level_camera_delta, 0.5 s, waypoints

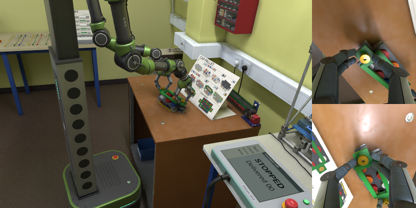R 193 737 1328, -3 100 -2, -96 -4 -28, 34, tips 0 -26 145, 12 25 147, -12 25 147. L 75 736 1495, -4 100 0, 97 4 -24, 35, tips 0 27 146, 12 -25 146, -12 -25 147. Base. Camera 826, 2 50 86, 100 -4 0

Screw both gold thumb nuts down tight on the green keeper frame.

R503499501502477498501t500500500i500501500m500500500 L502500499500477498499t500500500i500500500m500500500 B500500500
